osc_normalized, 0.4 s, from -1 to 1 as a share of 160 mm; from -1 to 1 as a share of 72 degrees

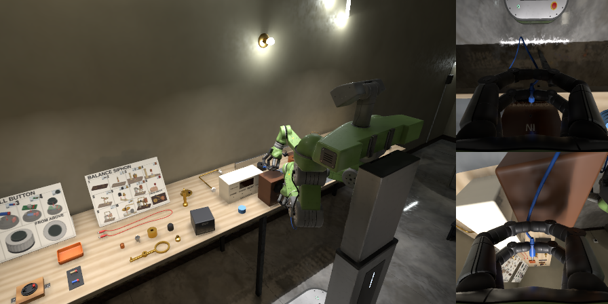R 574 -14 212, 5 43 -90, -99 12 0, 0, tips 18 -6 129, 18 3 129, -18 10 129, -18 -10 129. L 396 -31 43, -1 0 -100, 3 100 0, 0, tips 19 6 129, 18 -3 130, -18 -10 129, -18 10 129. Base. Camera -555 973 1085, 76 -47 -45, -53 -85 -1

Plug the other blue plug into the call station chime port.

[0.016, -0.019, -0.157, 0.000, -0.006, 0.007, 1.00, 0.000, 0.000, 0.000, 0.000, 0.000, 0.000, 0.000, 0.000, 0.000, 0.000, 0.000, 0.000, 0.107, -0.011, -0.014, 0.001, -0.016, 0.000, 0.99, 0.000, 0.000, 0.000, 0.000, 0.000, 0.000, 0.000, 0.000, 0.000, 0.000, 0.000, 0.000, 0.000, 0.000, 0.000]
